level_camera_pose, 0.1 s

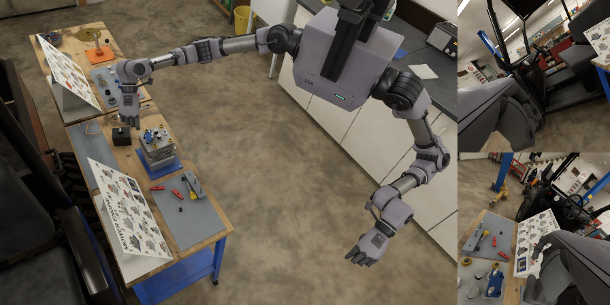R -291 978 890, 1 100 -2, 10 -2 -99, 17, tips 16 24 109, 23 68 110, 5 43 74, -11 40 66, -27 38 60. L 502 1020 380, -30 94 -18, 62 34 71, 0, tips 21 -44 80, 20 -47 125, 5 -44 74, -11 -40 66, -27 -37 60. Base. Camera 1256, 7 78 62, 100 -9 0
R427745473501600498510498401017t500500500i500500500m500500500r500500500l500500500 L626755345470594482562534571000t500500500i500500500m500500500r500500500l500500500 B500500500

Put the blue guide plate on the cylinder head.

R431748475502600499525498403017r500500499l500500499 Lt500499500
